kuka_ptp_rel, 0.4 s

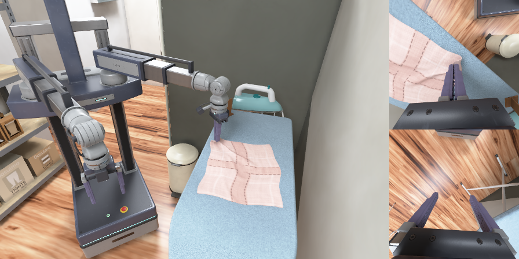R joints -15 111 146 0 -90 15, 684 5 927, 0 0 -100, 0 100 0, 80. L joints 30 95 112 0 -90 59, 576 476 926, 0 0 -100, -100 2 0, 1. Torso joints 676. Camera 1253 26 1509, -74 38 -56, 45 89 0

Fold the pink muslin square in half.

L: PTP_REL {A1 -3.13, A2 31.7, A3 31.3, A4 -0.01, A5 -0.01, A6 3.12}
L: GRIP(0.3)
